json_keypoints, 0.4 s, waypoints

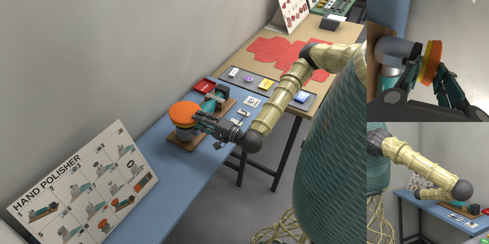R 608 -128 150, 100 4 0, 0 0 100, 35. Base. Camera 162 527 929, 44 -55 -71, -80 -59 -4
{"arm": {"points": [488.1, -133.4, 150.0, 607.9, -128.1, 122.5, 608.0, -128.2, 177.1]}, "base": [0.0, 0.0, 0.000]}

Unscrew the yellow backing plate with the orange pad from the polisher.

{"arm": {"points": [490.4, -153.5, 150.7, 609.0, -135.4, 140.6, 609.0, -135.5, 160.5]}, "base": [-0.2, 0.0, 0.000]}
